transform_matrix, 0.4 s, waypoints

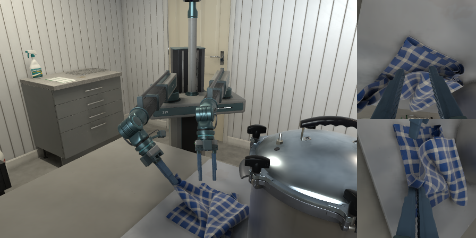R 809 -278 92, 36 55 -75, 77 28 57, 3. L 776 -147 68, 51 -9 -86, 16 99 -1, 40. Camera 1536 -403 597, -92 18 -35, 20 98 -1
right matrix: -0.525 0.771 0.361 0.809 0.786 0.276 0.553 -0.278 0.327 0.574 -0.751 0.092; gripper: 0.003
left matrix: -0.846 0.157 0.510 0.776 0.127 0.988 -0.093 -0.147 -0.518 -0.013 -0.855 0.068; gripper: 0.040

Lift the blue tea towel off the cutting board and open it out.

right matrix: -0.466 0.811 0.354 0.811 0.794 0.207 0.571 -0.286 0.390 0.547 -0.741 0.095; gripper: 0.006
left matrix: -0.860 0.090 0.503 0.781 0.076 0.996 -0.048 -0.155 -0.505 -0.003 -0.863 0.067
